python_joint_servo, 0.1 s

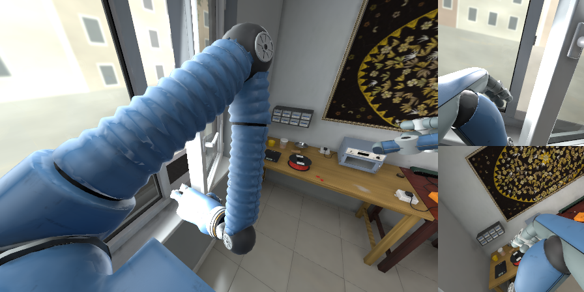R joints 152 63 51 143 52 47 -29, 579 -145 1478, 41 78 -47, 89 -46 2, 154, tips 26 -17 196, 37 167 198, 7 168 200, -22 168 194. L joints 123 -10 25 139 93 81 68, 436 367 1111, 61 42 -67, 38 -90 -23, 147, tips 26 12 198, 42 -161 200, 11 -162 199, -18 -65 106. Torso joints 437. Camera 95 45 1627, 73 47 -49, 54 -84 0
right.servo_j([2.647, 1.105, 0.894, 2.492, 0.903, 0.821, -0.502])
right.gripper.move(0.154)
right.move_thumb(0.026, -0.017, 0.196)
right.move_index(0.037, 0.167, 0.198)
right.move_middle(0.007, 0.168, 0.200)
right.move_ring(-0.022, 0.168, 0.194)
left.servo_j([2.143, -0.183, 0.434, 2.418, 1.620, 1.407, 1.179])
left.gripper.move(0.147)
left.move_thumb(0.026, 0.012, 0.198)
left.move_index(0.042, -0.161, 0.200)
left.move_middle(0.011, -0.162, 0.199)
left.move_ring(-0.018, -0.065, 0.106)
torso.move(0.437)

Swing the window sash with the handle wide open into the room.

right.servo_j([2.645, 1.103, 0.894, 2.491, 0.902, 0.821, -0.501])
left.servo_j([2.046, -0.130, 0.301, 2.475, 1.349, 1.319, 1.431])
left.move_thumb(0.026, 0.011, 0.198)
left.move_index(0.042, -0.162, 0.200)
left.move_ring(-0.018, -0.064, 0.105)
